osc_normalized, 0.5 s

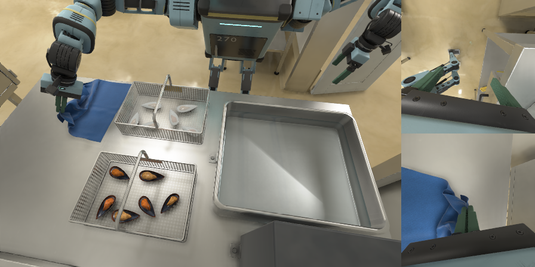R 622 -616 966, 38 -43 -82, 30 -78 55, 2. L 265 419 956, -4 -21 -98, 98 -19 0, 110. Camera 987 -37 1514, -52 -9 -85, -15 99 -1

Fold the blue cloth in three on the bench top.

[-0.097, 0.081, -0.021, 0.181, 0.070, -0.013, 0.98, 0.000, 0.000, 0.000, 0.000, 0.000, 0.000, -1.00]
